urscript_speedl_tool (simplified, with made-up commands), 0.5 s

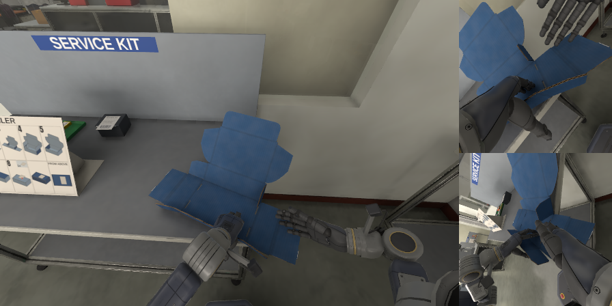R 160 507 182, -94 12 -32, -23 45 86, 30, tips 55 103 75, 26 143 97, 5 153 101, -18 145 98, -40 123 85. L 13 611 223, 1 100 4, -41 4 -91, 96, tips 15 12 123, 21 -106 124, 4 -107 125, -12 -106 122, -28 -104 103. Base. Camera 1475, 0 71 71, 100 0 0

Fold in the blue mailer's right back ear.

right: speedl(in_tool([-0.071, -0.115, 0.040, -0.04, -0.09, -0.05]), a=5)
right: rq_move(176)
right: set_thumb([0.000, 0.000, 0.000])
right: set_index([0.000, 0.000, 0.000])
right: set_middle([0.000, 0.000, 0.000])
right: set_ring([0.000, 0.000, 0.000])
right: set_little([0.000, 0.000, 0.000])
left: speedl(in_tool([-0.089, 0.013, -0.032, -0.03, 0.00, 0.02]), a=5)
left: rq_move(0)
left: set_thumb([0.000, 0.000, 0.000])
left: set_index([0.000, 0.000, 0.000])
left: set_middle([-0.001, -0.008, -0.001])
left: set_ring([0.000, 0.000, 0.000])
left: set_little([0.000, 0.000, 0.000])
set_base([0.000, 0.000, 0.000])
